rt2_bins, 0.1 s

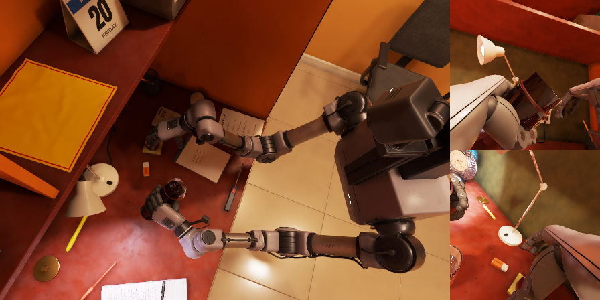R 670 -212 173, 15 8 -98, 99 5 16, 89, tips 15 -5 124, 25 98 126, 5 99 125, -15 98 122, -38 93 108. L 683 -42 180, 21 -91 -34, -76 6 -65, 23, tips 15 -22 122, 22 -64 124, 5 -55 122, -12 -62 120, -34 -75 109. Base. Camera 616 215 1125, -16 -39 -91, -99 8 14

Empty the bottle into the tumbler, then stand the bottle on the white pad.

0 128 128 128 128 128 128 19 128 128 128 128 128 128 128 128 128 128 128 128 128 128 128 124 128 132 123 140 124 233 128 128 128 128 128 128 128 128 128 128 128 128 128 128 128 128 128 128
